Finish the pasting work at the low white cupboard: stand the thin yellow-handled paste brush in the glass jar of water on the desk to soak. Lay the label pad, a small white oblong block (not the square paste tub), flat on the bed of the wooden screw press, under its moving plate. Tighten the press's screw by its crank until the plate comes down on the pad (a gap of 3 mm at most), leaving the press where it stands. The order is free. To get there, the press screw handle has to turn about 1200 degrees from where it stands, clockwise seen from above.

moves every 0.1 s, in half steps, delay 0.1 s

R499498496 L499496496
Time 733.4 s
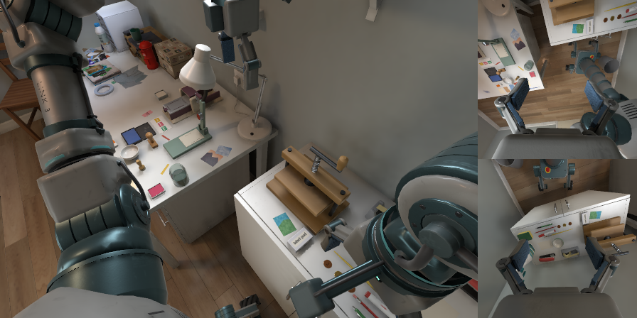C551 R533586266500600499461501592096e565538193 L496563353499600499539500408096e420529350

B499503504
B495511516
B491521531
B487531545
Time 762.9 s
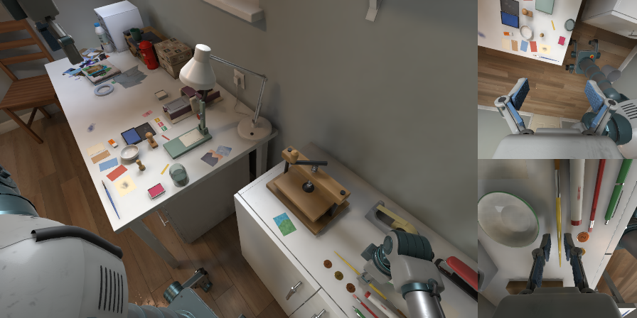C551 R579682289500600500422500438024e551608216 L397563381500600499576500435096e330530345

hold
hold
hold
R498496502
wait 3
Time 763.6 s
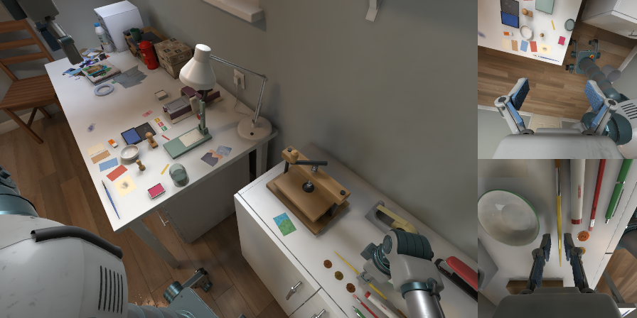C551 R579682289500600500422500437024e551608217 L397563381500600499576500435096e330530345

R498500498
R497502495
R495504495
R495504495
R496504497
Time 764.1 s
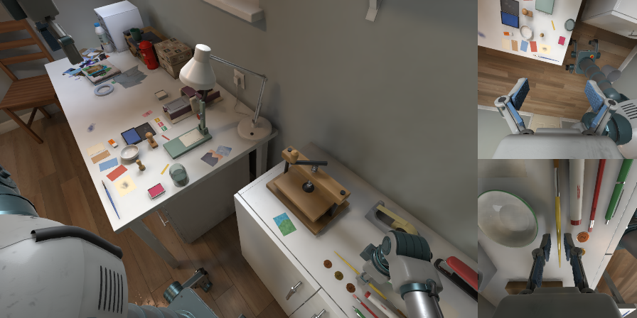C551 R579683289500600500422500437024e551608216 L397563381500600499576500435096e330530345

R498502498
R498504498
R498504498
R498504500
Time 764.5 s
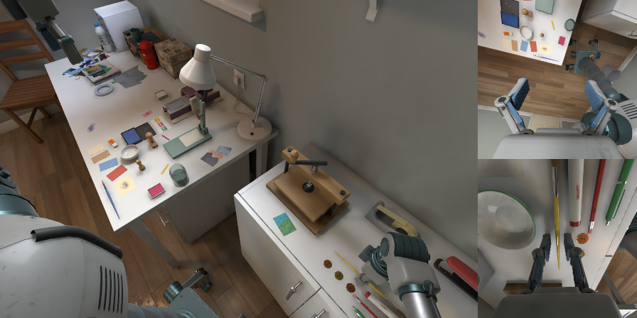C551 R578685288500600500422500437024e551608216 L397563381500600499576500435096e330530345

R500504500
R500504498
R498498498
hold
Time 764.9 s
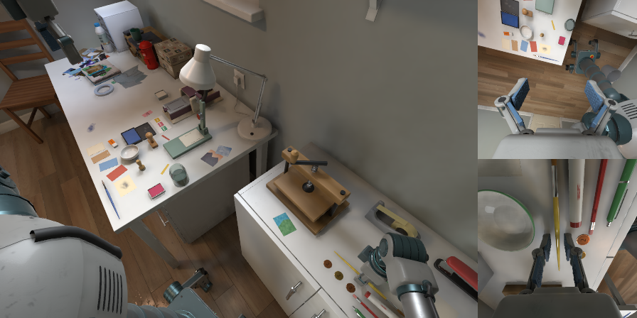C551 R578685289500600500422500437024e551609217 L397563381500600499576500435096e330530345

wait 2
R500498498
hold
R500498498500500500476
hold
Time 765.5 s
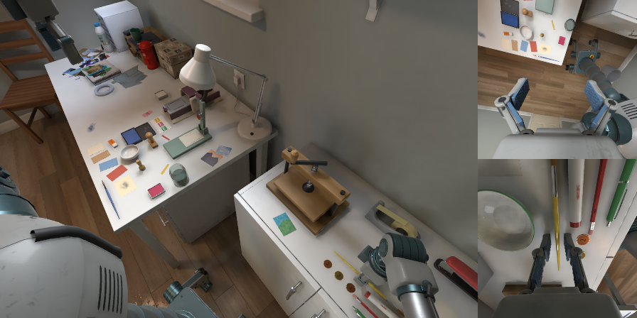C551 R578685288500600500422500437024e551609216 L397563381500600499576500435096e330530345

hold
hold
hold
hold
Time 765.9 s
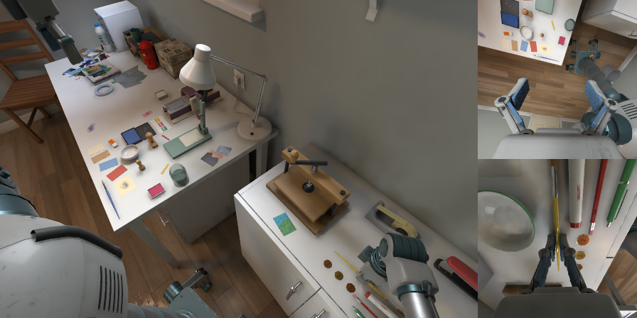C551 R578685288500600500422500437007e551609216 L397563381500600499576500435096e330530345

R498492500
R498480498
R500464498
R500446498
R500442498
